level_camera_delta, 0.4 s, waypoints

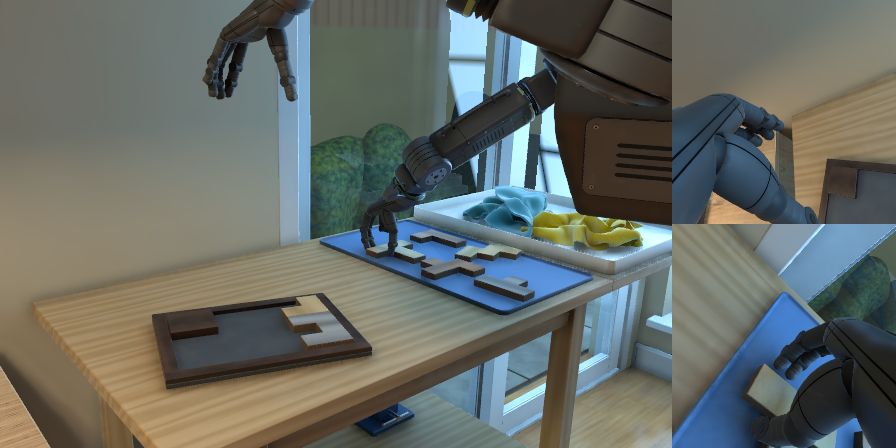R 88 374 1161, 0 100 0, -63 0 78, 43, tips 13 11 104, 20 68 106, 5 67 105, -8 33 55, -18 33 50. L -98 60 814, 0 100 0, 88 0 -47, 81, tips 13 10 103, 18 -89 104, 3 -90 105, -11 -90 102, -24 -88 86. Base. Camera 1204, 0 27 96, 100 -1 0

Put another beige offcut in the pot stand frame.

R500505500500500500481t500509500i500493500m500493500r500501500l501500498 L500500499500500500500 B500500500
